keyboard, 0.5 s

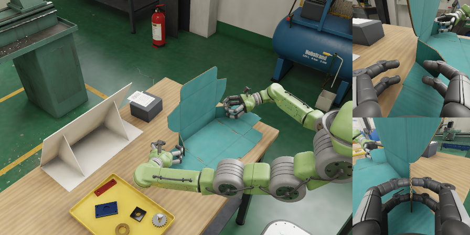R 231 969 1118, -94 28 -17, -18 1 98, 0, tips 18 -8 130, 18 6 130, -18 6 130, -18 -8 131. L -19 983 888, 36 35 86, 93 -3 -37, 44, tips 18 30 131, 18 -30 130, -18 -30 131, -18 30 131. Base. Camera 1018, 0 67 74, 100 0 0

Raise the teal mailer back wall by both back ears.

R> index 0 0 1 L> d40 r1 w43 k1 l1
